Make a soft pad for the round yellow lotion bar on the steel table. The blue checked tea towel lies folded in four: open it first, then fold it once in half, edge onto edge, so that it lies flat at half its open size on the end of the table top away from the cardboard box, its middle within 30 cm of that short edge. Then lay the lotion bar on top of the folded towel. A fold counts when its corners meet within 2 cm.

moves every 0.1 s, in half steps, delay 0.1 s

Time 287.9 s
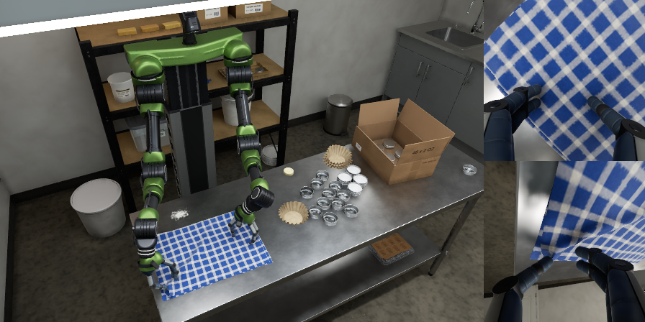C539 R431804435549587489559476577034t500474645i512525647m488525647e403757541 L500808493494597476409504540070t500544645i512458647m488457647e506752585

R516516484 Lt500500501
R520506479
R519502476
R519498476
R514498480
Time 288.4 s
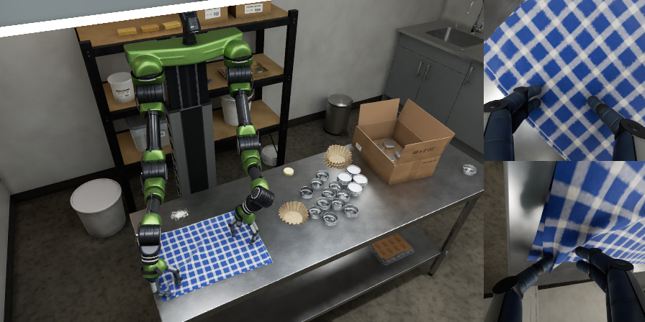C539 R434806431549587489559477577034t500474645i512525647m488525647e405752538 L500808493494597476409504540070t500544646i512458647m488457647e506752585

R511500486
R501500494
R490500497
R481500500
R475498499
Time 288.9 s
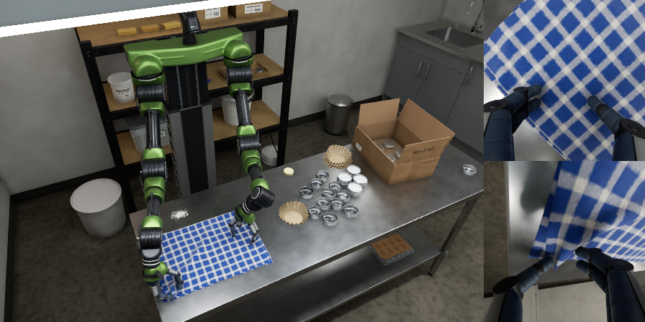C539 R435807428549587489559477577033t500475645i512525647m488525647e406747534 L500808493494597476409504540070t500544646i512458647m488457647e506752585

R478498501
R485498502
Rt500498501
hold
Lt500501500
